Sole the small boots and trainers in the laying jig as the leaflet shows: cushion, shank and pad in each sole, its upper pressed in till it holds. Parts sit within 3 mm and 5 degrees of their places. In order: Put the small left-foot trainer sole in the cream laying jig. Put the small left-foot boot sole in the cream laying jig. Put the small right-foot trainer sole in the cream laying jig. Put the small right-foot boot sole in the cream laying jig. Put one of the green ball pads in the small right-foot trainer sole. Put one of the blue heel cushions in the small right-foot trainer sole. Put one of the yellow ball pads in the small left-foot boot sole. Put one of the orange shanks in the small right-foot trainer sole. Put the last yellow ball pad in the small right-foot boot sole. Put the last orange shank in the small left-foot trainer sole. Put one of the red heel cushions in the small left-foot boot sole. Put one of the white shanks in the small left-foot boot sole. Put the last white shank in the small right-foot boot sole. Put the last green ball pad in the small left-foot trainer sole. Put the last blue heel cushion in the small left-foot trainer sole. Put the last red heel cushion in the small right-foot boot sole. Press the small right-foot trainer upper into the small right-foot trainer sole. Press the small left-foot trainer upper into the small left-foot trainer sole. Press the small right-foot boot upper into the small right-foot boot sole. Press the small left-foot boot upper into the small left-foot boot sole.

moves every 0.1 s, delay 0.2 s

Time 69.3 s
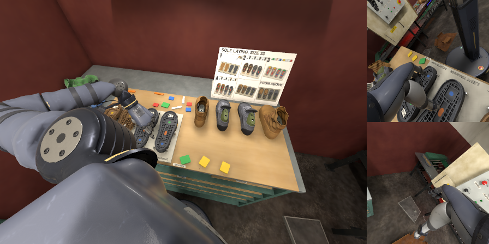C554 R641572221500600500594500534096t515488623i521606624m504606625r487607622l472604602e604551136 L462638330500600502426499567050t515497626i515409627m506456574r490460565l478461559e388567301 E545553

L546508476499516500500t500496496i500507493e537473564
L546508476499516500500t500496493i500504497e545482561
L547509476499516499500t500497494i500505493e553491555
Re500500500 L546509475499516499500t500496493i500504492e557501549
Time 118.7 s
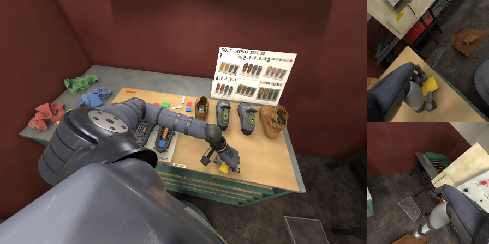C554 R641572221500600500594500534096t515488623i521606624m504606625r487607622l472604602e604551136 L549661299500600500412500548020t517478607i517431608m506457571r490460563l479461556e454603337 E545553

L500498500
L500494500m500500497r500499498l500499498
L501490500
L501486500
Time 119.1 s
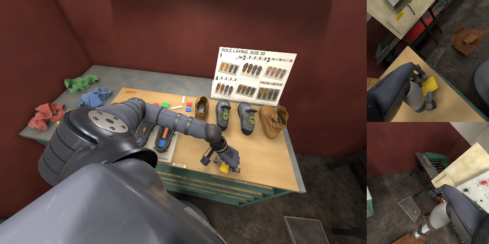C554 R641572221500600500594500534096t515488623i521606624m504606625r487607622l472604602e604551136 L548660299500600500412500548020t517478607i517430608m506456567r490460559l478459554e453603337 E545553

L500484500m500499499r499499499
L499485499
L499489499
hold
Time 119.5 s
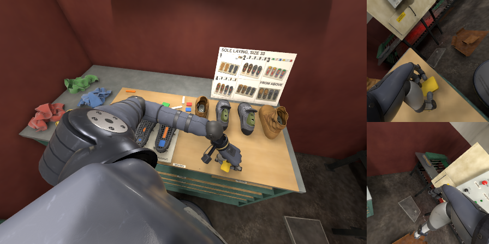C554 R641572220500600500594500534096t515488623i521606624m504606625r487607622l472604602e604551136 L549655299500600500412500548020t517478607i517430608m506456565r490459558l479459552e454602338 E545553

hold
L500499500
L500499500
L496499504500498500500
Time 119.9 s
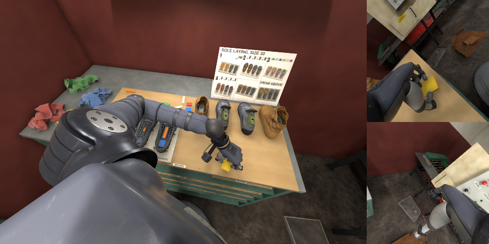C554 R641572221500600500594500534096t515488623i521606624m504606625r487607622l472604602e604551136 L548652299500600500412500548020t517478607i517430608m506456564r490458558l479458552e454601339 E545553

L488500510500495500500
L479499518500492499500
L470497526500488499500
L464496531500485499500e455473501
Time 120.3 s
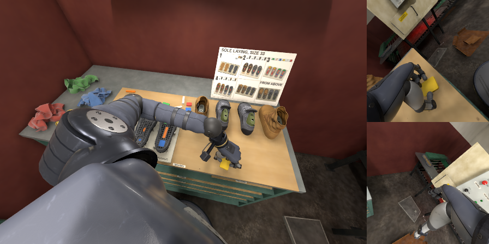C554 R641572221500600500594500534096t515488623i521606624m504606625r487607622l472604602e604551136 L546652301500600500410500544020t517478607i517430608m506456564r490458558l479458552e450600339 E545553

L461495532500484499500
L461495533501484500500
L461496535501484500500
L461496536500483500500
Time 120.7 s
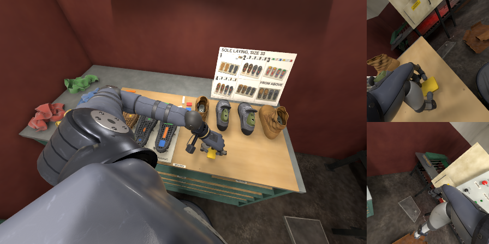C554 R641572220500600500594500534096t515488623i521606624m504606625r487607622l472604602e604551136 L529650315502600500402502521020t517478607i517430608m506456564r490458558l479458552e427585338 E545553

L461497536500483500500
L460497534500483499500
L460497532501483499500
L460497530501483500500
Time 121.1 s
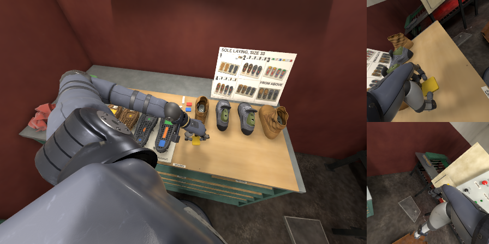C554 R641572220500600500594500534096t515488623i521606624m504606625r487607622l472604602e604551136 L514648330502600501400502499020t517478607i517430608m506456564r490458558l479458552e415571336 E545553

L459496530501483500500
L457495529501482500500
L456495526500481500500
L455495524500480500500
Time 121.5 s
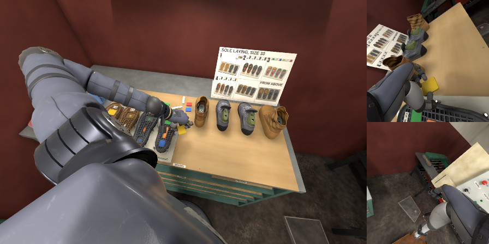C554 R641572220500600500594500534096t515488623i521606624m504606625r487607622l472604602e604551136 L493647345502600503405503469020t517478607i517430608m506456564r490458558l479458552e406548330 E545553

L453494522501479500500
L452494520501479500500
L451495519501479500500
L450495516501479500500
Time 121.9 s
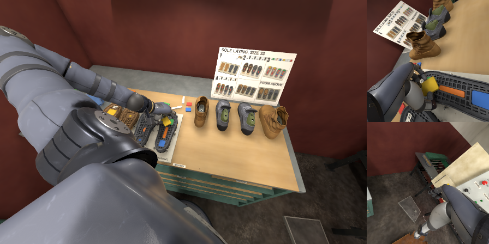C554 R641572220500600500594500534096t515488623i521606624m504606625r487607622l472604602e604551136 L473644356501600505419504442020t517478607i517430608m506456564r490458558l479458552e399538321 E545553

L450495514501478500500
L451494513501478500500
L451492514501478500500t498498499r500499499
L451493515501478501500
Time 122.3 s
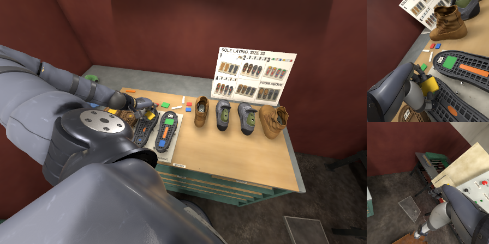C554 R641572221500600500594500534096t515488623i521606624m504606625r487607622l472604602e604551136 L453642362500600506439505421020t517478607i517430608m506456564r490458558l479458552e394535311 E545553

L451495514501479501500
L458504511501483501500
L474516507501489500500
L488521504500494500500
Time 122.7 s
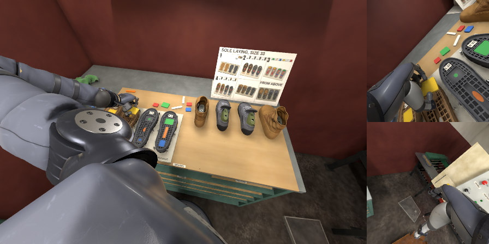C554 R641572221500600500594500534096t515488623i521606624m504606625r487607622l472604602e604551136 L429639369498600507471506404020t516478607i517430608m506456564r490457557l479458552e390533302 E545553

L495519502
L499512500500500501500
hold
L501501499
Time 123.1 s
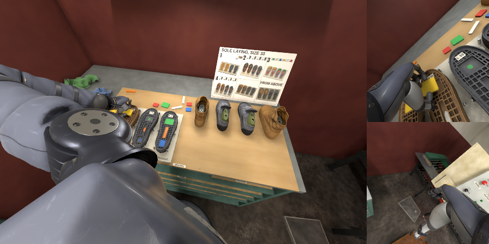C554 R641572220500600500594500534096t515488623i521606624m504606625r487607622l472604602e605551136 L423647371497600507479506402020t516478607i517430608m506456564r490457557l479458552e389538303 E545553

hold
hold
L501502501499499495500
L502504501498498490500
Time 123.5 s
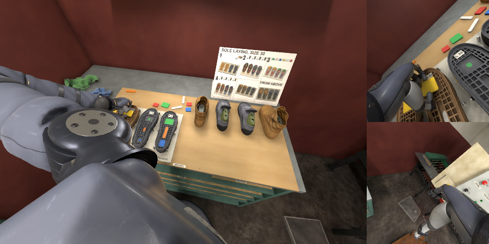C554 R641572221500600500594500534096t515488623i521606624m504606625r487607622l472604602e604551137 L423648371497600507479506402020t516478607i517430608m506456564r490457557l479458552e389540303 E545553

L501503500498498492500
L500503500
L499502500
hold
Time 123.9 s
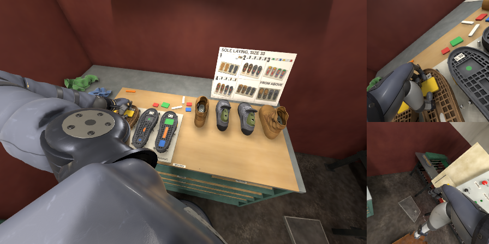C554 R641572220500600500594500534096t515488623i521606624m504606625r487607622l472604602e604551136 L424649371506600505481506402020t516478607i517430608m506456564r490457557l479458552e388542302 E545553

hold
hold
L500501500
L501503500
L502503499
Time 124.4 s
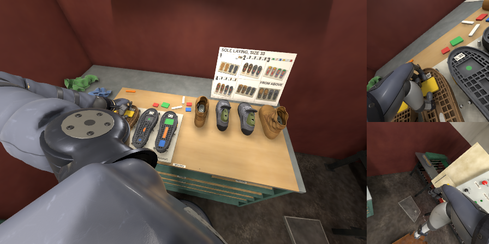C554 R641572221500600500594500534096t515488623i521606624m504606625r487607622l472604602e604551136 L424650371507600505482506402020t516478607i517430608m506456564r490457557l479458552e388543302 E545553

L502502498
L502501498
L501501498t501498498
hold
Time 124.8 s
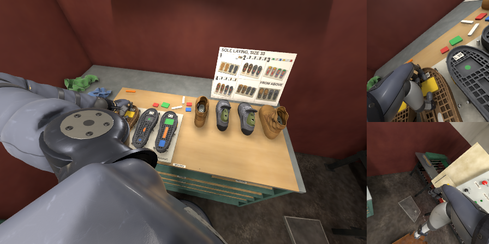C554 R641572220500600500594500534096t515488623i521606624m504606625r487607622l472604602e604551136 L425651370507600505482506402020t516478607i517430608m506456564r490457557l479458552e388544302 E545553

L499500501
L499500501
Li501504499
Lt499499500i500501500
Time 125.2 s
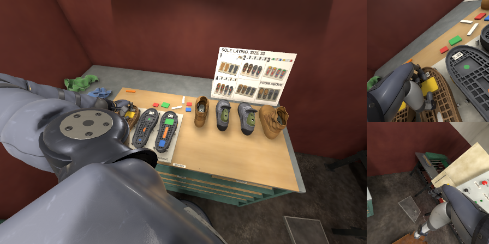C554 R641572221500600500594500534096t515488623i521606624m504606625r487607622l472604602e604551136 L425651370507600505482506402020t517478607i517430608m506456564r490457557l479458552e388544302 E545553

Lt500501500i500499500
Lt499503500i499498500
Lt499504500i499497500
Lt500502500i500496500m500501504r500502503l500502502
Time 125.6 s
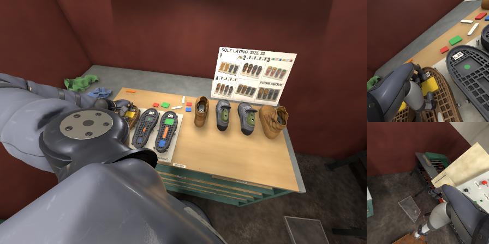C554 R641572221500600500594500534096t515488623i521606624m504606625r487607622l472604602e604551136 L425651370507600505482506402020t517478607i517430608m506456564r490457557l479458552e388544302 E545553

Lm500500506r500502504l500502504
Lt500499500m500500506l500500503
Lm500500505r500500502l500500503
L500498500m500501504r500500502l500500503
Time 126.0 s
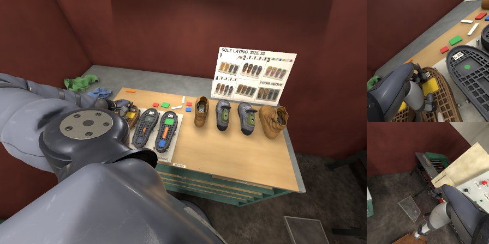C554 R641572221500600500594500534096t515488623i521606624m504606625r487607622l472604602e604551136 L425651370507600505482506402025t516481607i517426608m506456568r490459560l478460554e387544302 E545553

L500495499r500500502l500500502
L500493500r500500502l501500502
L500493500r500500502
L500495500r500500502
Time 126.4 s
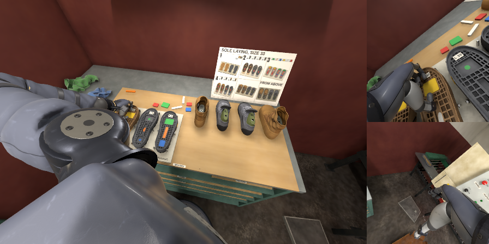C554 R641572220500600500594500534096t515488623i521606624m504606625r487607622l472604602e604551136 L425650370507600505482506402024t516480607i517425608m506457574r490459563l478460558e388543301 E545553

Lr500500502l500501501
hold
hold
L499491501
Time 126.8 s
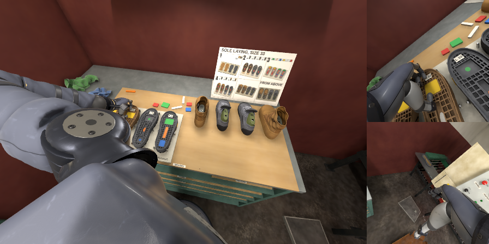C554 R641572220500600500594500534096t515488623i521606624m504606625r487607622l472604602e604551136 L425648370506600505482506402024t516480607i517425608m506457574r490460566l478461560e388541301 E545553

L499483505500500501500i499501500
L495483518500499503500t501498499i500503498m500500499r500500499l501500499
L492487532500498505500t501497500i500503500m500499500r500501500
L490495542500498507500t500499499i500502499r500500499
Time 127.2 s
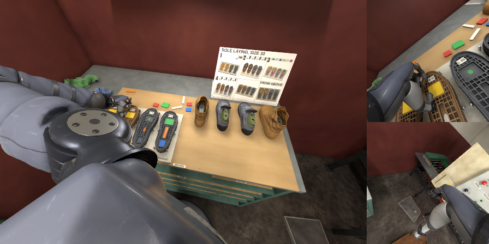C554 R641572221500600500594500534096t515488623i521606624m504606625r487607622l472604602e604551137 L423643374504600505482506402023t516480607i516427608m506457574r490460566l479461560e390535304 E545553

L489502547500498508500t500499500i500502500m500500501r500500501
L488505548500497508500i500502500
L487505547500497508500t500498500i500503500m500500498r500500498l500499498
L488504546500497508500t500499500i500500501m500499500r500500501l500500501e520514529
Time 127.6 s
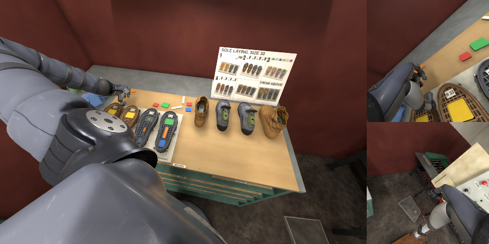C554 R641572220500600500594500534096t515488623i521606624m504606625r487607622l472604602e604551136 L419642391495600505485504401020t516478606i517429607m506456574r490460566l479461559e397533315 E545553

L489504547500498508500t500497499i500502499m500500499r500500499l500500499e516522524
L488503549500498509500t500499500i500501500m500500501r500500501l500500501
L487504549500498509500t500498500i500503499m500501500r500500499
L487509543500498507500t501499501i500502501m500500501r500500501l500500501
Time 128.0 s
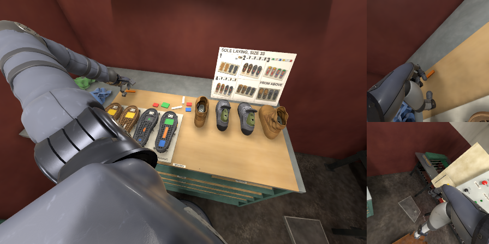C554 R641573221500600500594500534096t515488623i521606624m504606625r487607622l472604602e604551136 L413644412483598503488501401017t516476606i517431607m506456573r490460565l479461559e406540329 E545553

L489516535500498506500i500501500
L494520520t501496499i501503499m500500498r500500498l500500498
L499519507t500500499i500501500m500500501r500499500l501500500
L500510503t500498499i500503499m500500499r500500499l500500499
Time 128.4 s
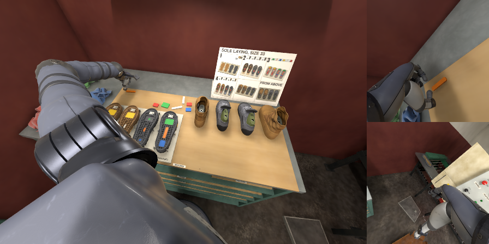C554 R641572220500600500594500534096t515488623i521606624m504606625r487607622l472604602e604551136 L408650428474597501491499400015t517475607i517433607m506456574r490460566l479461559e410563333 E545553

L501503501501500501500t500500501i500499501m500500501r500500501l500500501
Li500499501r500500501l500500501
Lm500500501
hold
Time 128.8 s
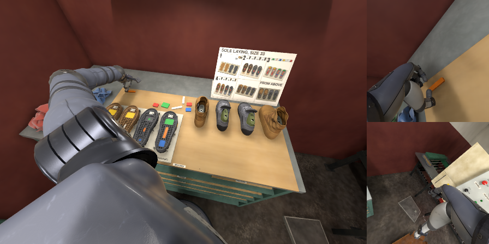C554 R641573221500600500594500534096t515488623i521606624m504606625r487607622l472604602e604551136 L408654430473596502491500400012t517473606i518434608m506457574r490460565l479461559e412571334 E545553

L500505501
L500510501
L500512502
L499512502
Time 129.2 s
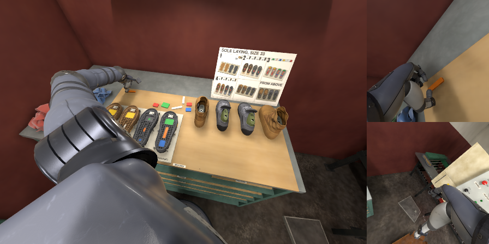C554 R641573221500600500594500534096t515488623i521606624m504606625r487607622l472604602e604551136 L408656430473596502491500400013t517473607i518434608m506457574r490460566l479461560e412572334 E545553

L499510500
L500508500
L500505500
hold
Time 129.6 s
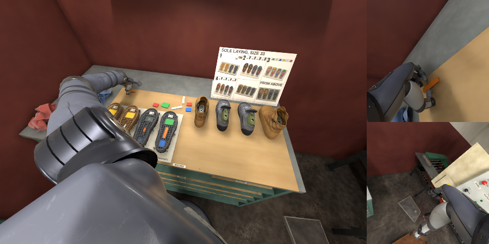C554 R641573220500600500594500534096t515488623i521606624m504606625r487607622l472604602e604551136 L408661430473596502491500400013t517473607i518434608m506457574r490460566l479461560e415578334 E545553

hold
Lt500496500i500504500
Lt500495500i500505500
Li500505500
Lt500497500i501505500
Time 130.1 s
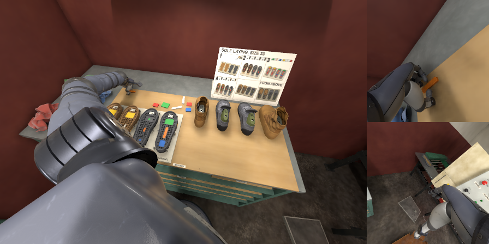C554 R641573220500600500594500534096t515488623i521606624m504606625r487607622l472604602e604551136 L408661430473596502491500400008t517470607i518437608m506457574r490460566l479461560e416578334 E545553

Li501505500
Lt500498500i501506500
Lt500498500i500506500
Lt500500499i500502499
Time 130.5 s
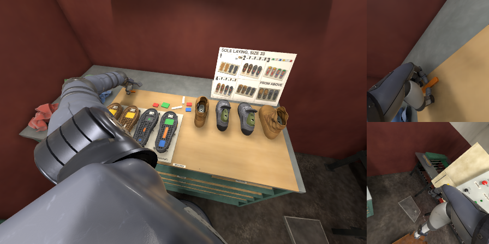C554 R641573220500600500594500534096t515488623i521606624m504606625r487607622l472604602e604551136 L408661430472596502491500400003t517467607i519442609m506457574r490460566l479461560e416578334 E545553

Lt501497497i501503497m500500497r500500497l500500498
hold
Lt501495498i501505498m500500497r500500497l501500497
Lm500500497r500500497
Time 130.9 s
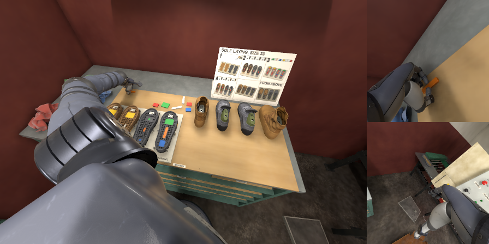C554 R641573220500600500594500534096t515488623i521606624m504606625r487607622l472604602e604551136 L408661430472596502491500400002t518467606i519442608m506456572r490460564l479461558e416578334 E545553

Lm500500497r500500497l501499498
L499497500t500496498i501506497m500500497r500500497l500500498
L499493500
L499487500m500500497r500499498l500500498
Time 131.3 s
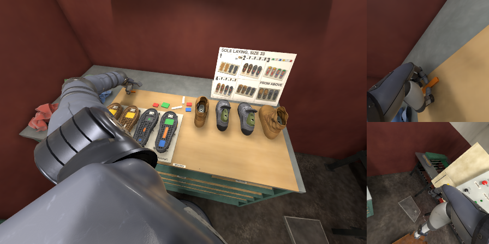C554 R641573221500600500594500534096t515488623i521606624m504606625r487607622l472604602e604551136 L408661430473596502491500400002t518467607i519443609m506456569r490460561l479460556e416578334 E545553

L500485500t500497498i500505497l500499498
L501484500t500498499i500504498m500499499l500499499
L501486500m500500501
L501491500m500500502r499500501l500500501
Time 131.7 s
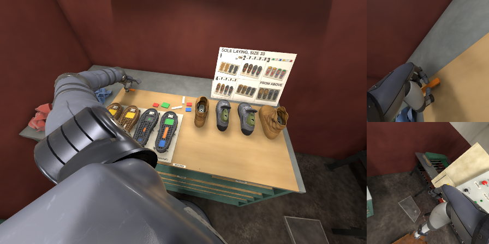C554 R641573220500600500594500534096t515488623i521606624m504606625r487607622l472604602e604551136 L408656430472596502491500400002t518467607i518443609m506456565r490459559l479460553e413574334 E545553

hold
L500500500
hold
L500499500t500497498m500500501r500500501l501500501
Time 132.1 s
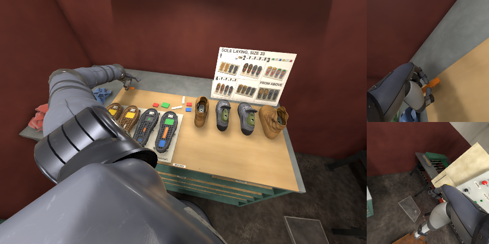C554 R641573220500600500594500534096t515488623i521606624m504606625r487607622l472604602e604551136 L408652430472596502491500400002t518467607i518443609m506456567r490459559l478460554e412571334 E545553

L500491500500501500500t500496498i501505497l501500500
L501483498500502500500m500500499r500499499
L507478487500508500500l500500499
L514479473500516500500m500499498
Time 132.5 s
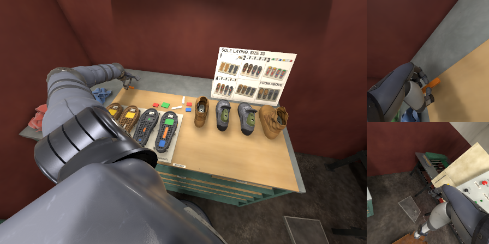C554 R641573220500600500594500534096t515488623i521606624m504606625r487607622l472604602e604551136 L408649430472596503490500401002t518467607i518443609m506456568r490459560l479460554e411567333 E545553

L519487461500522500500r500500499l500499499
L522496454499524500500t500495497i501506496m500499498r500499498l500499499
L521500454499524500500t500494497i501507496l500499498
L519500457499523499500t500493496m500500498r500499498
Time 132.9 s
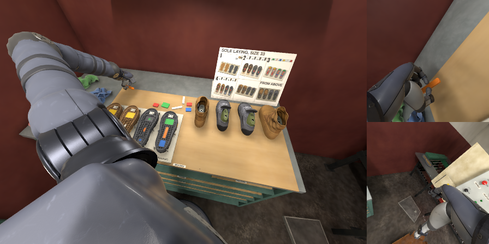C554 R641573221500600500594500534096t515488623i521606624m504606625r487607622l472604602e604551136 L414643418473596510465500406003t518467607i518443609m506455566r490458559l478459553e409546333 E545553

L519501455499524499500t501492496i502508496
L520501452499526500500t501491495i502509495
L523500450499527500500m500500499r500500499e490487483
L525500451499527500500l500500499e492488485
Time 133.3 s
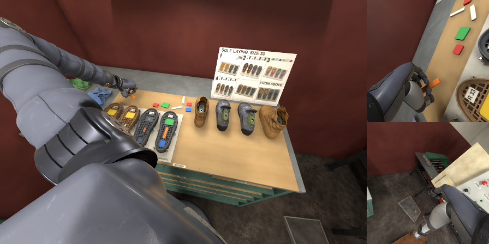C554 R641572220500600500594500534096t515488623i521606624m504606625r487607622l472604602e605551136 L423643400478596518434499425003t518467607i519443608m507455563r490457557l478458552e404536325 E545553

L525500452499527499500e497487490
L523501453499527499500e501486494
L523501453500527500500e503488497
L524501453500527500500e503489498
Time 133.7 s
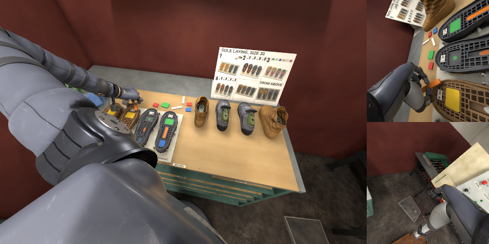C554 R641572221500600500594500534096t515488623i521606624m504606625r487607622l472604602e604551136 L435642376488596526407499462003t518467607i519443608m507455563r490457556l478458551e400529318 E545553

L524500454500527500500
L522500456499526500500
L519502462499523500500
L514504472500518500500
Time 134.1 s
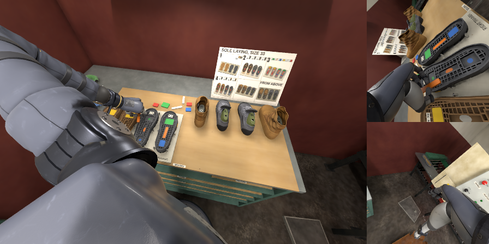C554 R641572221500600500594500534096t515488623i521606624m504606625r487607622l472604602e604551137 L445642356499596529400498501003t518467607i519443608m507455563r490457556l478458551e401524317 E545553

L509508483500511499500
L504512492499505499500t501493496i501508496
L501511498t500495497i500505497
L500506500t500496498m500500501r500500501l501500501
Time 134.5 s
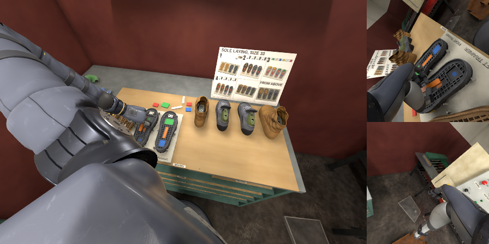C554 R641572221500600500594500534096t515488623i521606624m504606625r487607622l472604602e604551136 L450645348504596529402499519003t518467607i519443608m507455563r490457556l478458551e402525318 E545553

hold
Lm500500502
L500499500r500500501l501501501
hold
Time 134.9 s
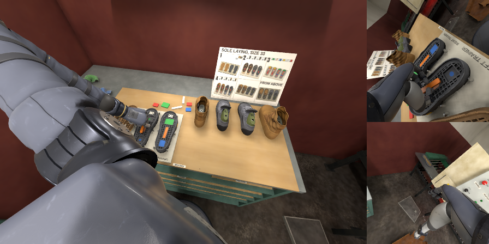C554 R641572220500600500594500534096t515488623i521606624m504606625r487607622l472604602e604551136 L450647347505596528402499519003t518467607i518443608m507455564r490457557l478458551e402528320 E545553

hold
L500501502497499500500
L501503503495499500500
L500504502496500500500
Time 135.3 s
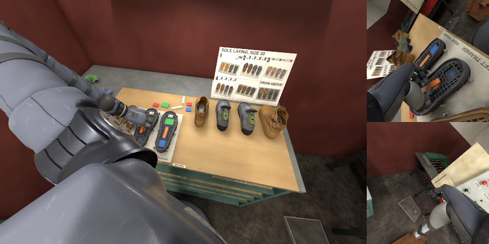C554 R641572220500600500594500534096t515488623i521606624m504606625r487607622l472604602e604551136 L450647348504596527402499519003t518467607i518443608m507455565r490457558l479459552e402527320 E545553

L500503501
hold
hold
hold
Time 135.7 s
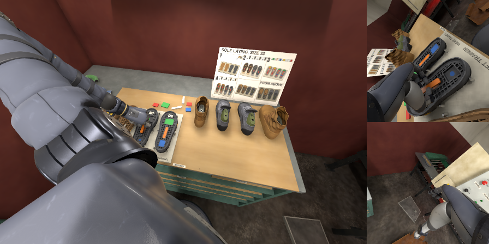C554 R641572220500600500594500534096t515488623i521606624m504606625r487607622l472604602e604551136 L450648348504597523402500519003t518467607i518443608m507455565r490457558l479459552e404528322 E545553

hold
L500503500500499499500
L499506499500499498500
L499506499
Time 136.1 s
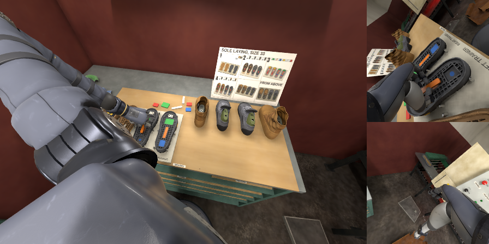C554 R641572220500600500594500534096t515488623i521606624m504606625r487607622l472604602e604551136 L450649348505597523402501518003t518467607i518443608m507455565r490457558l479459552e403529322 E545553

hold
L500501499
L500500498
hold
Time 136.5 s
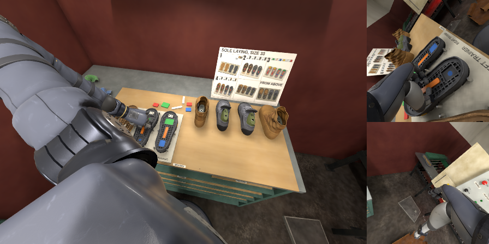C554 R641572220500600500594500534096t515488623i521606624m504606625r487607622l472604602e604551136 L450650348506597523402502518003t518467607i518443608m507455565r490457558l479459552e403531323 E545553

Lt500496498i501503499
L500500499t500499499i500501499
Lt500501500i500499500
Lt500503500i499498500
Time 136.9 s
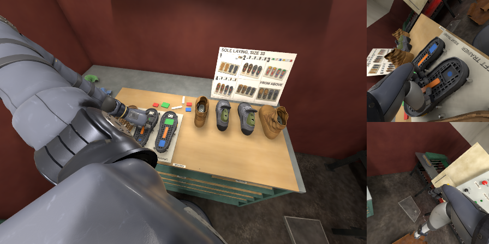C554 R641572220500600500594500534096t515488623i521606624m504606625r487607622l472604602e604551136 L450650347506597523402502518003t517467607i519443608m507455565r490457558l479459552e403531322 E545553

Lt501505502i500496500
Lt500501500i499495500m500501503r500502502l500501502
Lt500499499m500501506r500502504l500501503
Lm500501507r500500504
